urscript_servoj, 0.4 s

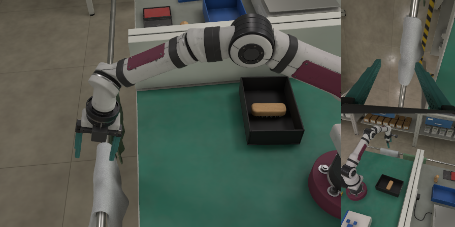R joints 12 58 60 -9 53 -118, 591 -110 84, 29 0 -96, -96 0 -29, 70. Camera 417 420 782, -2 -68 -74, -100 8 -5
servoj([0.2065, 1.0183, 1.0434, -0.1638, 0.9245, -2.0659])
rq_move(32)

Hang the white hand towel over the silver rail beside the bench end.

servoj([0.2193, 0.8358, 1.1765, -0.3230, 1.2367, -2.1374])
rq_move(0)
